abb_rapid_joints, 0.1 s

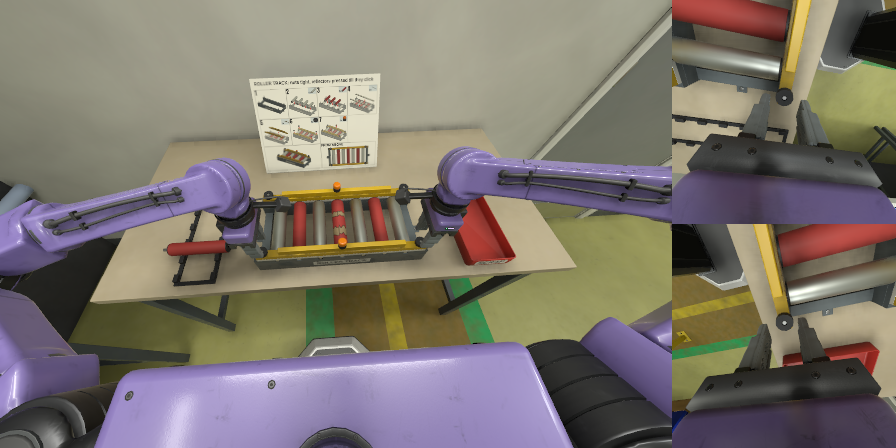R joints 145 61 34 132 -50 -85 172, 381 -242 133, 0 0 -100, 100 -3 0, 39. L joints 96 58 87 130 -51 -109 -163, 380 167 134, 0 0 -100, -100 0 0, 39. Torso joints 760. Base. Head -4 57. Camera 120 -6 613, 54 -3 -84, -6 -100 0
T_ROB_R: MoveAbsJ [145.3,60.8,34.2,131.7,-49.5,-84.9,172.0], vmax, fine, tool0;
T_ROB_R: g_MoveTo 38.9;
T_ROB_L: MoveAbsJ [96.0,58.0,87.0,130.0,-51.2,-108.8,-163.3], vmax, fine, tool0;
T_ROB_L: g_MoveTo 38.8;
Set_torso [760.3];
Set_base [0.0,0.0,0.0];
Set_head [-3.7,57.3];

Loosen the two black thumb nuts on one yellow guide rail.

T_ROB_R: MoveAbsJ [155.8,45.4,19.4,131.8,-45.8,-66.6,174.8], vmax, fine, tool0;
T_ROB_R: g_MoveTo 37.5;
T_ROB_L: MoveAbsJ [94.6,58.2,86.4,130.2,-53.5,-107.6,-163.1], vmax, fine, tool0;
T_ROB_L: g_MoveTo 37.3;
